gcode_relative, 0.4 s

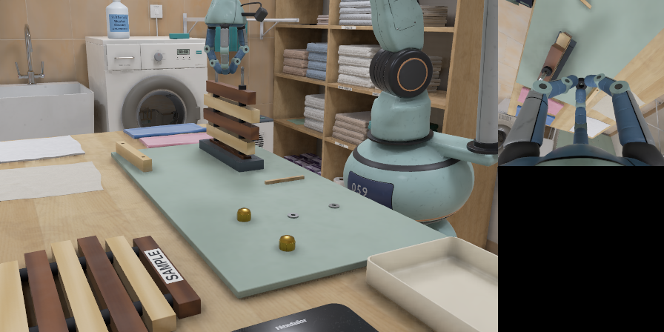R 392 -161 262, 1 1 -100, 99 -13 1, 13, tips 0 -14 147, 12 8 146, -14 7 147. Base. Camera 1039 795 363, -58 -77 -28, -80 60 1

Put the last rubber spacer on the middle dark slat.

G91 G1 X-50.4 Y-97.4 Z24.2 A0.0 B0.0 C0.0 S0.5
